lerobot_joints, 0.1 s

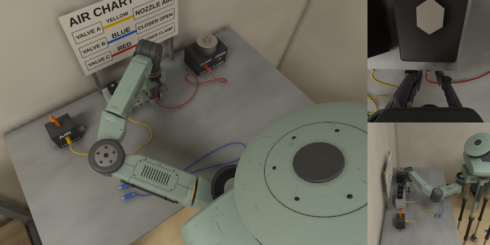R joints -46 100 79 99 79 99 123, 730 -41 919, 0 0 -100, 3 -100 0, 30. Torso joints 617. Base. Camera 154 214 1779, 41 -28 -87, -56 -83 1
{"j1.pos": -45.8, "j2.pos": 99.5, "j3.pos": 79.2, "j4.pos": 99.0, "j5.pos": 79.1, "j6.pos": 99.0, "j7.pos": 123.1, "grip.pos": 25, "t1.pos": 617.2, "forward.pos": 0.0, "left.pos": 0.0, "turn_left.pos": 0.0}

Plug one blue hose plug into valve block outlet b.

{"j1.pos": -46.0, "j2.pos": 100.2, "j3.pos": 78.3, "j4.pos": 99.3, "j5.pos": 78.2, "j6.pos": 99.7, "j7.pos": 122.8, "grip.pos": 25, "t1.pos": 617.3, "forward.pos": 0.0, "left.pos": 0.0, "turn_left.pos": 0.0}
